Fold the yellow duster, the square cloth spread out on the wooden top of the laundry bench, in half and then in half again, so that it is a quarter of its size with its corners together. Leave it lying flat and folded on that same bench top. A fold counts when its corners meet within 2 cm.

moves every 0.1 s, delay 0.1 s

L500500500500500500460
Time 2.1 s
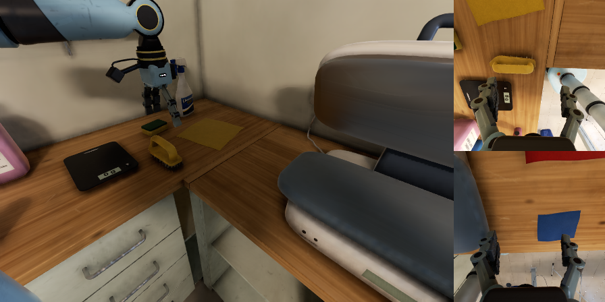C534 R647572234501600500572499431104e592542183 L458556370500600500572500431104e394498323

L504501506501497499460
L512503515503492497460
L521507526504486495460
L529510535506481494460
L534511539507479493460
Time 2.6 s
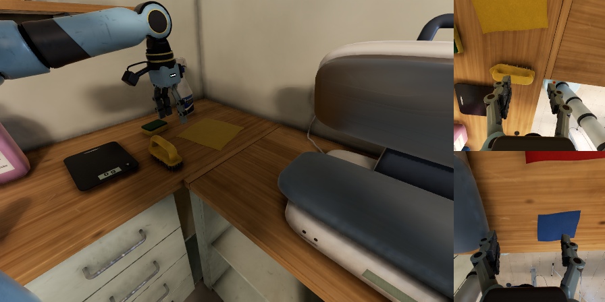C534 R647572234501600500572499431104e592542183 L464558379505600504582498443060e401511323

L535511540508478492460
L534511540508477493462
L534511540508477493500
L534511540509478493500
L533512540509478492500
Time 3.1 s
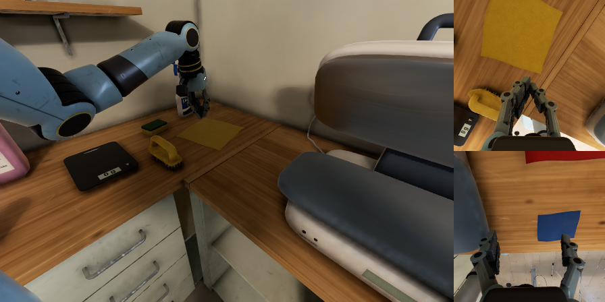C534 R647572234501600499572499431104e592542183 L482565400513597520598491480000e429529326

L533515540508478492500
L532517539508479493500
L529523536508480494500
L525530531507482494500
L517533520506488496500
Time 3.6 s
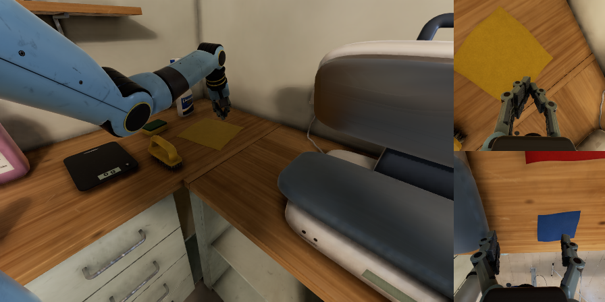C534 R647572234501600499572499431104e592542183 L499576421514592537596479516000e454530328

L507533508
L500529502
L499521500
L499512500
L499505500
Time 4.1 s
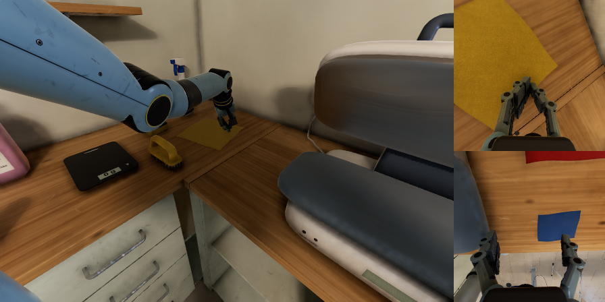C534 R647572234501600500572499431104e592542183 L503591424513590541595476522000e463528329

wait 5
L499499500
hold
hold
L500500499
L500504499
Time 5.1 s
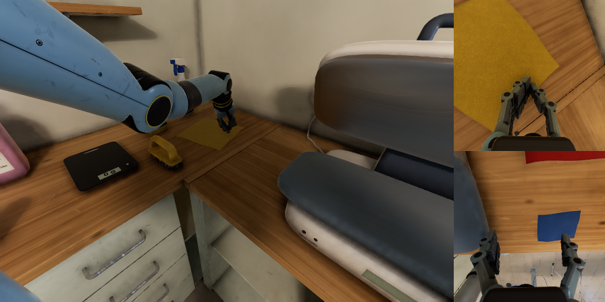C534 R647572234500600500572499431104e592542183 L502591425513590542595476522000e463528329

L500507499
L500505500
hold
hold
hold
L499501499
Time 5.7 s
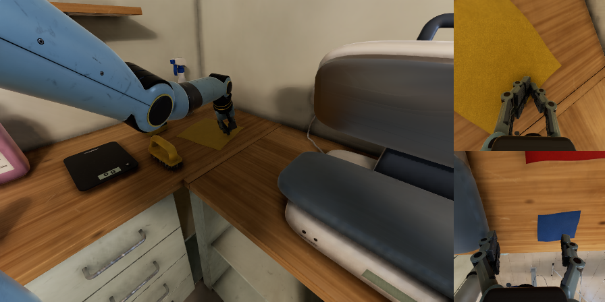C534 R647572234500600500572499431104e592542183 L502593425513590542595476522000e464527329

L499504500
L499505500
L500503500
L500502499
L500501499
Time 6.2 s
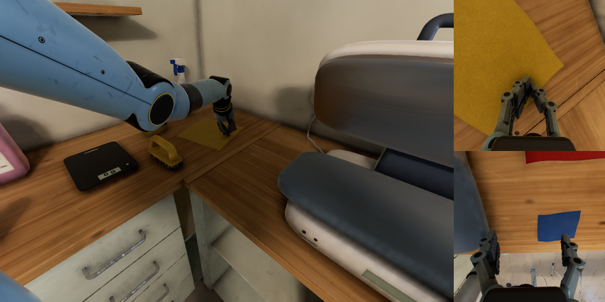C534 R647572234500600500572499431104e592542183 L502595425513590542595476522000e464527329

L500502496500501500500
L501502489500504500500
L502502479500508500500
L503502471499511500500
L503502467499512500500
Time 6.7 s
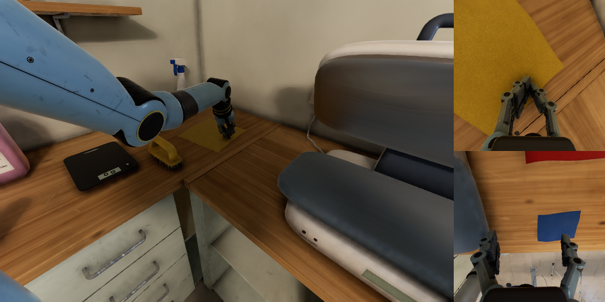C534 R647572234500600500572499431104e592542183 L503595418517590541596476514000e460533325

L504502466500512500500
L504502466500513500500
L505503465499513500500
L504503466499513500500
L504503465499513500500
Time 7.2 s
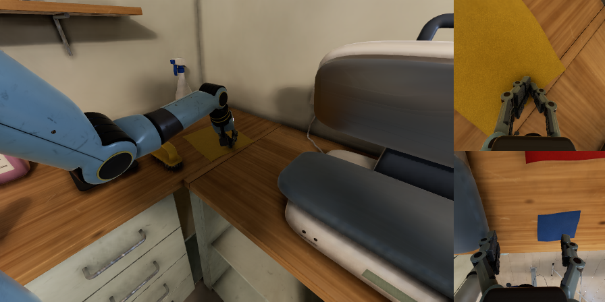C534 R647572234500600500572499431104e592542183 L505595401525590536597476492000e448543315

L504503466499513500500
L504503468499512500500
L503502473499510500500
L503503478499508500500
L502503485499506500500
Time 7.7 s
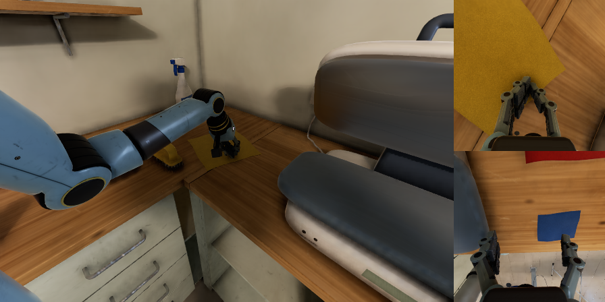C534 R647572234500600500572499431104e592542183 L507595385532590530593476472000e440549306

hold
hold
hold
L501492499499500500538
L504483500498501502500
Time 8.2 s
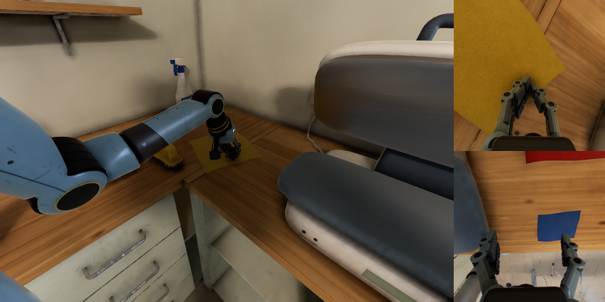C534 R647572234500600500572499431104e592542183 L508595382533590528592476469000e438549305

L518481505494502509500
L533487508488502516500
L541493509486502518500
L540498507487503518500
R499499499 L532504505489503516500
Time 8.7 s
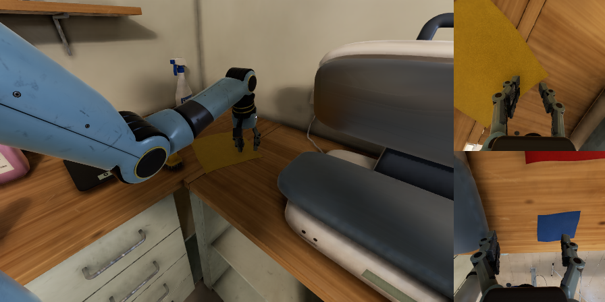C534 R647572234501600499572499431104e592542183 L521589385513599511594491468038e463543314

L524509504492502512500
L514513502496501507500
L506513500
L501509499
hold
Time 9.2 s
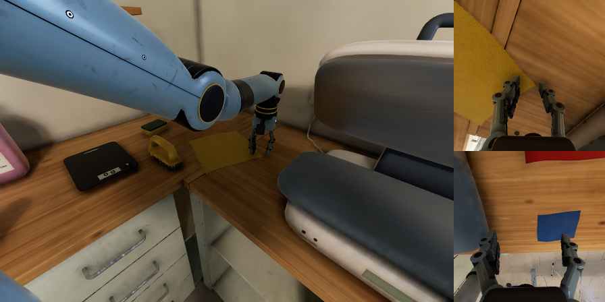C534 R647572234500600500572499431104e592542183 L530595387498600500594502466038e486524322

hold
hold
hold
L500500499
L501502496
L501504495
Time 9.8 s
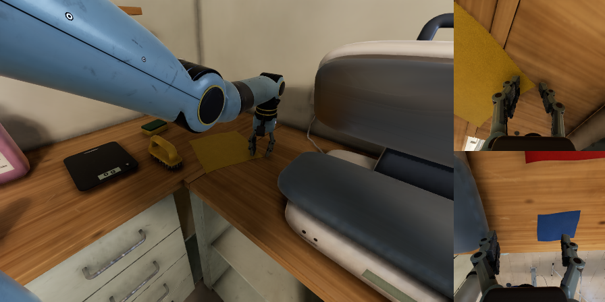C534 R647572234500600500572499431104e592542183 L531596386498600501594502466038e487524322

L501507497
L500509499
L500508499
L500507499
L500505499499500500500
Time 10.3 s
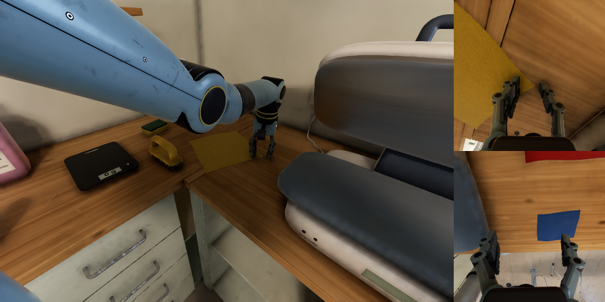C534 R647572234501600500572499431104e592542184 L531598386498600502594503466038e487525322

hold
hold
L500504499500501499491
L499504499500501500500
L498504499500500501481
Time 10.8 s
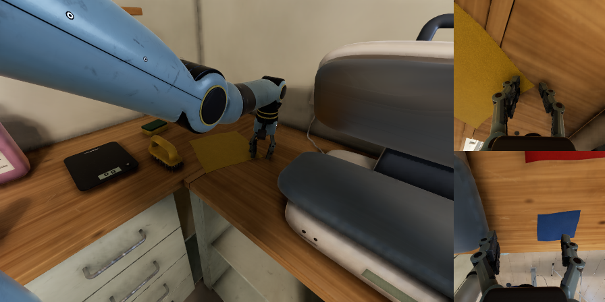C534 R647572234500600500572499431104e592542183 L531598386497600501594503466035e487524322

L498504500
L497503500500500500490
L495503501
L494503501500500500494
L494503501500500501495
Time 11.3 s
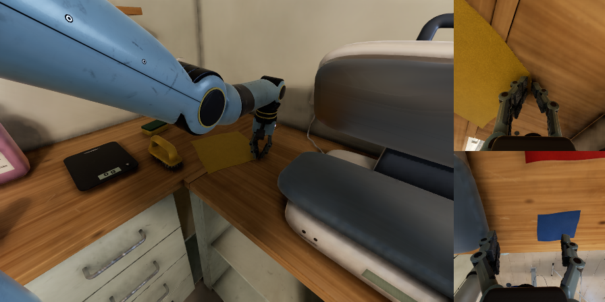C534 R647572234500600500572499431104e592542183 L529598386496600502594505466007e487525321

L494503501
L494503501
hold
L497503500
hold
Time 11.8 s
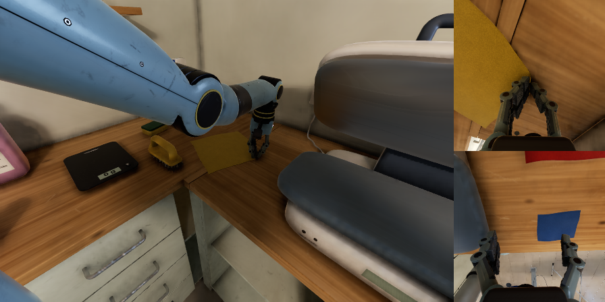C534 R647572234500600500572499431104e592542183 L527598387495600502594505466003e486526322

hold
L493497501499497498500
L487491503498495497500
L480485507499498497500
L475482510499502497500
L471484512499503498500
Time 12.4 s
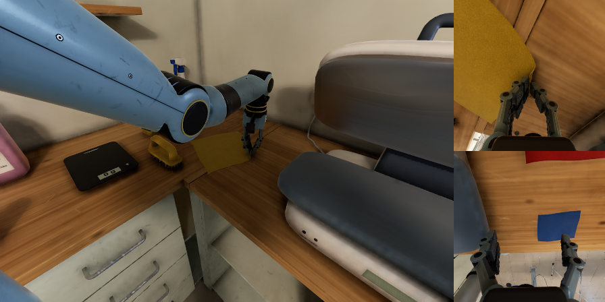C534 R647572234500600500572499431104e592542183 L521593389499600501595501469003e480529322

L468489513500503500500
L467493513
L467495512
L466495511499498500500
L465497507499494500500
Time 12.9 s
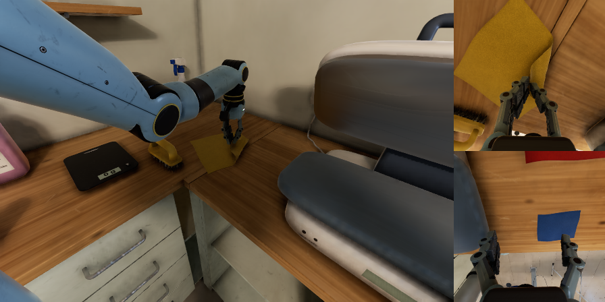C534 R647572234500600500572499431104e592542183 L504588395500600500594500466003e467530325

L466498500500485500500
L467498492500475500500
L469497486500469500500
L472498482500467500500
L480499477500466500500
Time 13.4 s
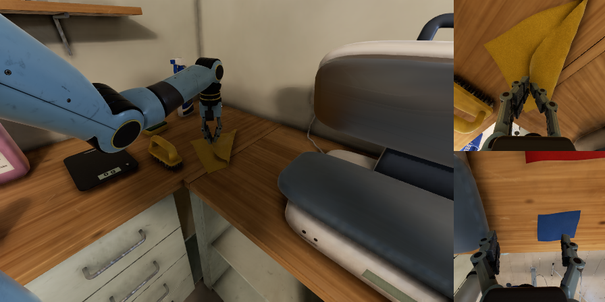C534 R647572234500600500572499431104e592542183 L486587392500600500600500506003e450535324

L490499474499465500500
L498500472499464500500
L503501473499464500500
L506502475499466500500
L508503477499469500500
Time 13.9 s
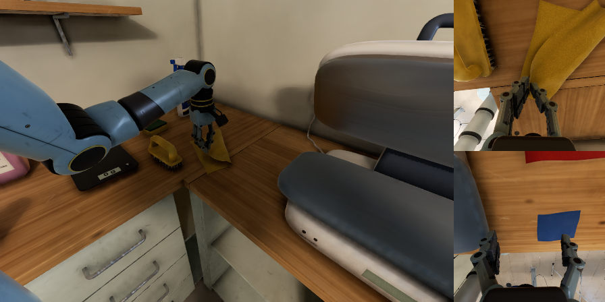C534 R647572234500600500572499431104e592542183 L483587379499600500576500565003e437541317

L508504481500475500500
L506504486500481499500
L503502493499489499500
hold
hold
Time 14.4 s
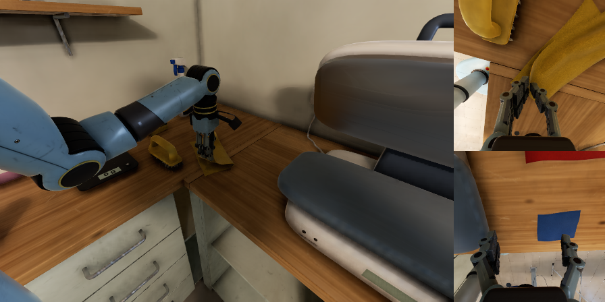C534 R647572234500600500572499431104e592542183 L486588371500600500548500588003e436544312

hold
hold
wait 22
L501499506500499500500
L502499513501498500500
L503498517
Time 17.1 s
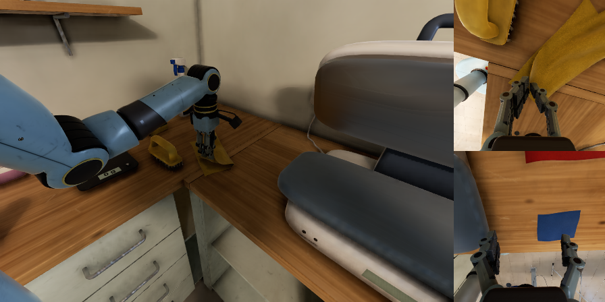C534 R647572234500600500572499431104e592542183 L487588373500600500547500588003e437544312

L503497518500498500500
L502494513500497500500
L500492506500496500500
L498490497501496500500
L497490489501497500500
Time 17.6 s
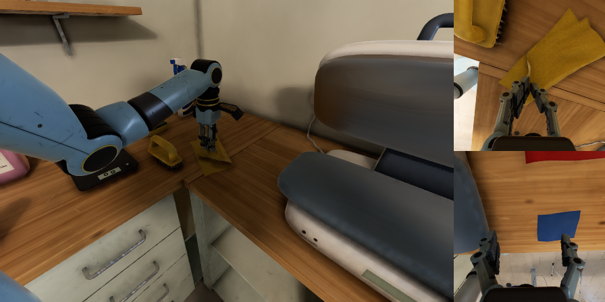C534 R647572234500600500572499431104e592542183 L487585380500600500542500591003e441541317

L495491484500498500500
L495492483500498500500
L496496484500497500500
L496502486499497500500
L497509489499497500500
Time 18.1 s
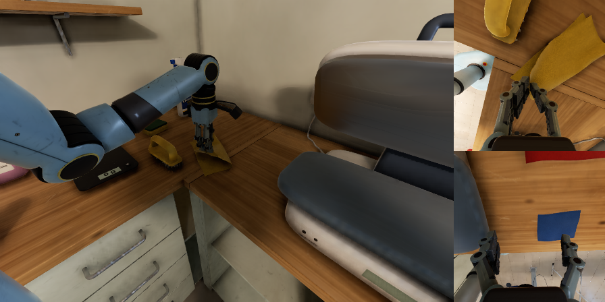C534 R647572234500600500572499431104e592542183 L486582372500600501538499593003e435542314

L497514493
L498514496499498500500
L499511497
L500506498
hold
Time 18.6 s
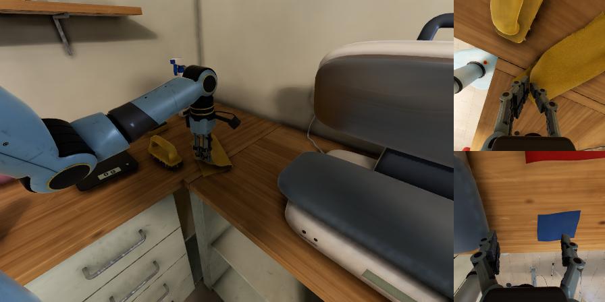C534 R647572234500600500572499431104e592542183 L484588368500600500535500594003e433544310

hold
hold
hold
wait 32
L500500499
L500502494501503500500
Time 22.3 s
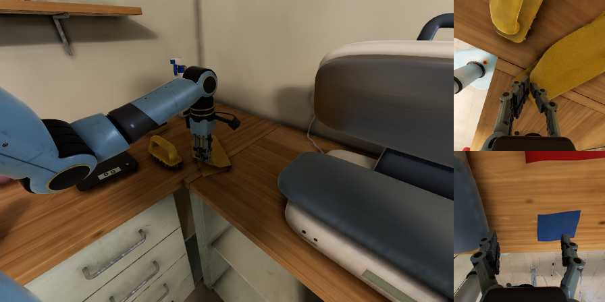C534 R647572234500600500572499431104e592542183 L484588368500600500535500594003e433545310

L501505489501507500500
L501510491
L500512496500502500523
L499508498
L499503497
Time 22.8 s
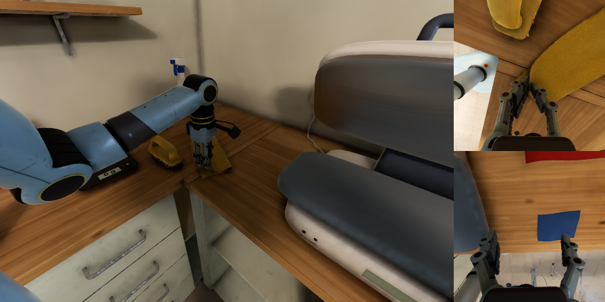C534 R647572234500600500572499431104e592542183 L485593365500600501541499591009e432547307

L497502494
L496505491
L495506488
L494506486
L493503485
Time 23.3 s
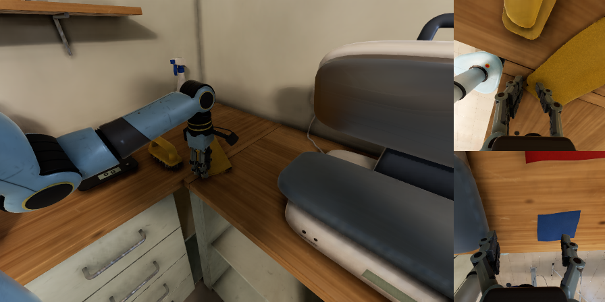C534 R647572234500600500572499431104e592542183 L483595361500600501541499591026e429548304

L493499485500499500524
L496490490500497500500
L501482498500493500500
L509484508500481500500
L517490515500469500500
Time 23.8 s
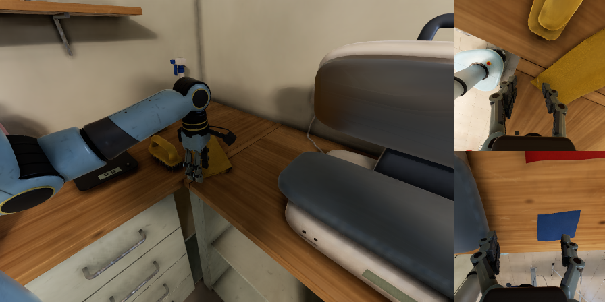C534 R647572234500600500572499431104e592542183 L482591356500600502532499595050e424547302

L521496518501463500500
L520500519502463500500
L517505516502469500500
L513509512501477500500
L507513507501487500500
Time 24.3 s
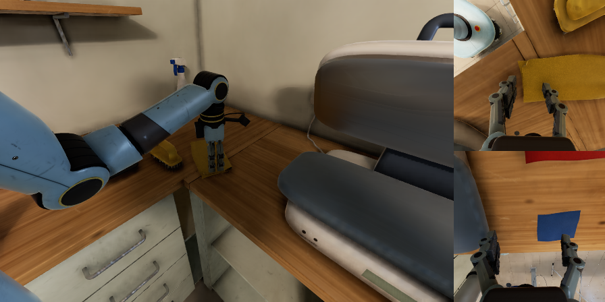C534 R647572234501600500572499431104e592542183 L492591365499600502471497596050e439548306

L502513502
L499508500
hold
hold
hold
L491499489498501498500
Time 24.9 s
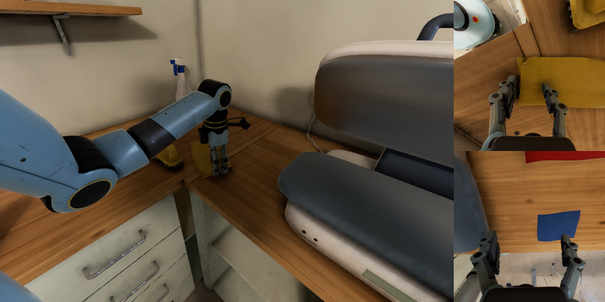C534 R647572234500600500572499431104e592542183 L493595367498600503464497593050e442549305

L482499478496503497500
L479500478
L483501482
L491502485
L498502486
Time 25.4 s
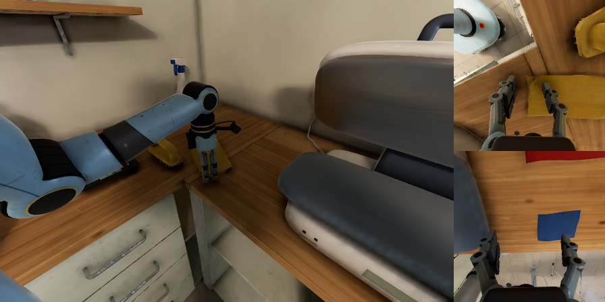C534 R647572234500600500572499431104e592542183 L485595358501600500467500594050e430549302

L500502487
L500502488
L499505492
L500506497
L500504499
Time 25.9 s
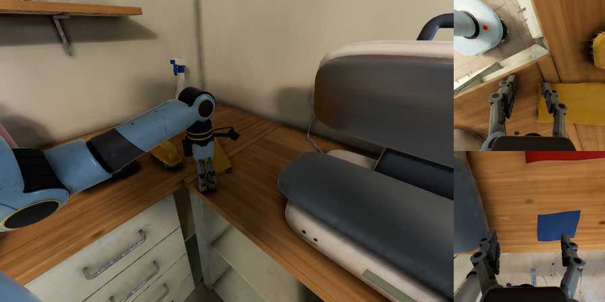C534 R647572234500600500572499431104e592542183 L485597352501600500467500594050e427550298

hold
hold
hold
L500501499
L500498500
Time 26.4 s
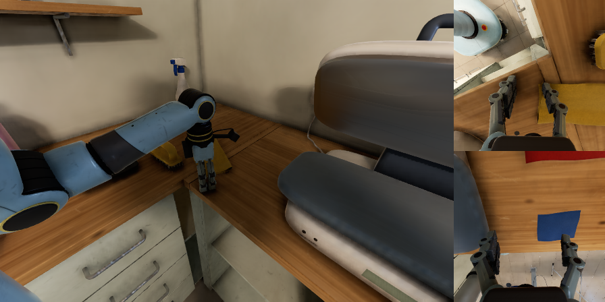C534 R647572234500600500572499431104e592542183 L485597352501600501467500594050e427550298

L500491502
L502485506
L508487516501500501500
L515493526503500502500
L519500531
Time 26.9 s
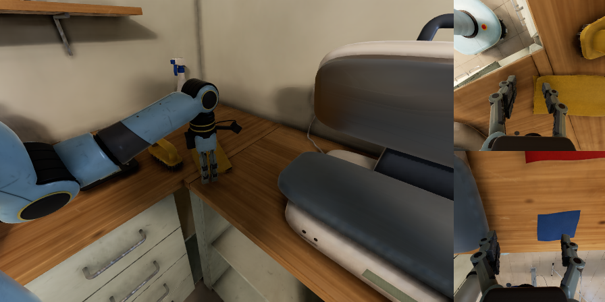C534 R647572234501600500572499431104e592542183 L487592357500600501467499594050e430549301

L518505529
L511507518
L503506506
L500504500
hold
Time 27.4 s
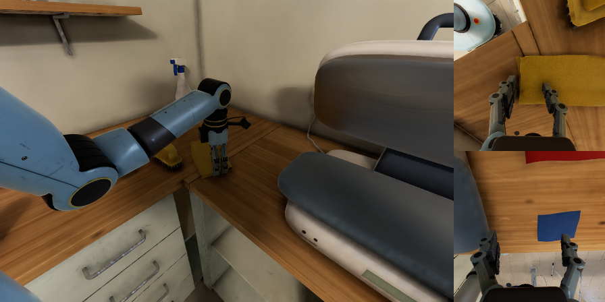C534 R647572234500600500572499431104e592542183 L493595367499600502467498594050e442549306

L500500500
hold
L499501500
L499506500501500500500
L499511500
L499509500
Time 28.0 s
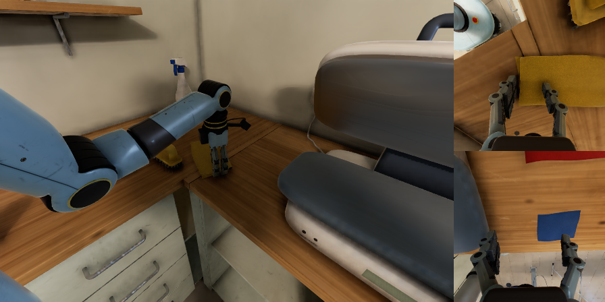C534 R647572234500600500572499431104e592542183 L493596367499600503467497594050e442549305

L499507500
L499506500
L499505500
L499504500
hold
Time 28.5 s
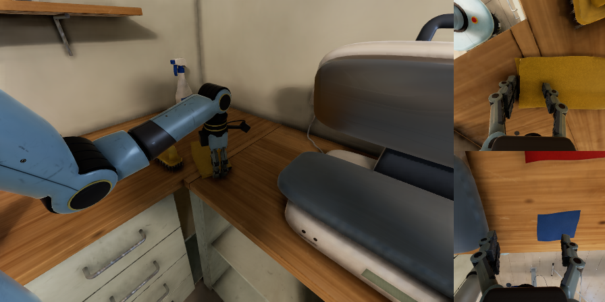C534 R647572234500600500572499431104e592542183 L493598367499600503467497594050e442549305

hold
L499504500501500500491
L499504501
L498504503501500500484
L497504505
L497504506501500500490
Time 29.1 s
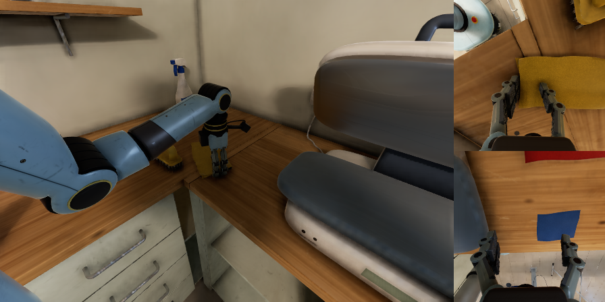C534 R647572234500600500572499431104e592542184 L493597367499600503467497594035e442549306

L497504506
L497504506501500500490
L497503506502500501500
L497503506501501501490
L497503505501501500500
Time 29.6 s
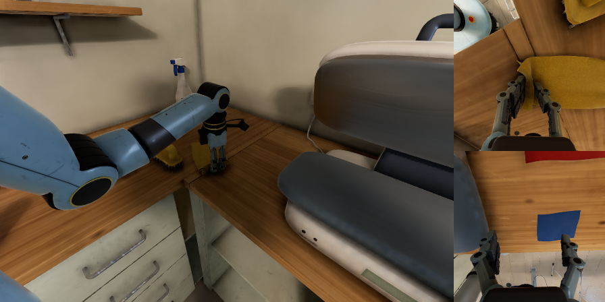C534 R647572234500600500572499431104e592542183 L492597370499600505466495594018e442549307

L497503505501500500494
L497503504501500500495
L498503504
hold
L499503502
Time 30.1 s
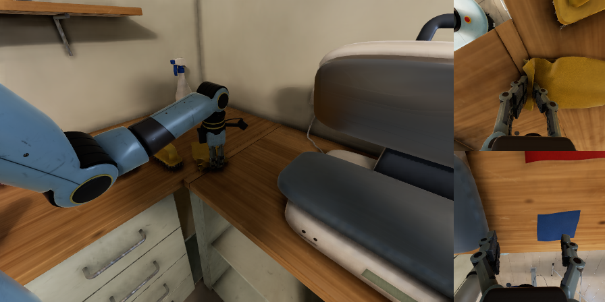C534 R647572234500600500572499431104e592542183 L491597372498600506467494594005e442548308

hold
L500503500500500500490
hold
hold
hold
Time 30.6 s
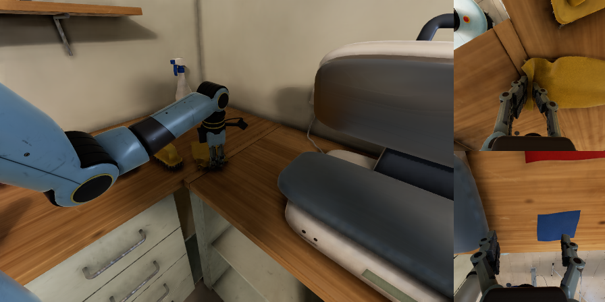C534 R647572234500600500572499431104e592542183 L491597372498600507467493594004e442548307

L498496505497500499500
L496488510496500498500
L493480517496500498500
L492474522497500499500
L491474525
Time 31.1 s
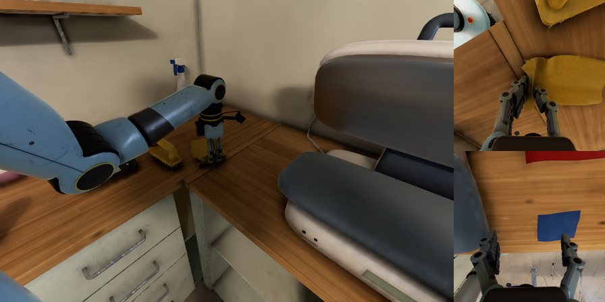C534 R647572234500600500572499431104e592542183 L489593376500600503467497594004e441545312

R500500500 L490478528499500500500
L489486531
L488495533
L489505530
L491512526
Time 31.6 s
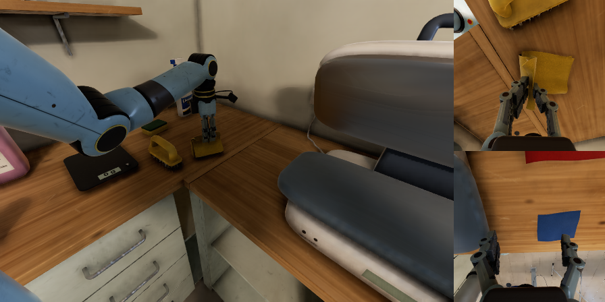C534 R647572234501600500572499431104e592542183 L484584392500600500467500594004e444535324

L493514520
L495512514
L498508507
hold
hold
